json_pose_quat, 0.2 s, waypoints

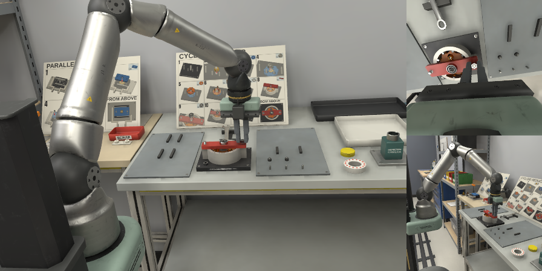R 422 -336 70, 0 0 -100, -10 -99 0, 12. Base. Camera -603 -403 518, 91 16 -39, 14 -99 -10
{"arm": {"position": [0.422, -0.336, 0.070], "rotation": [0.000, 0.999, -0.052, -0.002], "gripper": 0.012}, "base": [0.000, 0.000, 0.000]}

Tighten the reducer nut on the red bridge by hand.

{"arm": {"rotation": [0.001, 0.995, -0.096, 0.000], "gripper": 0.000}}
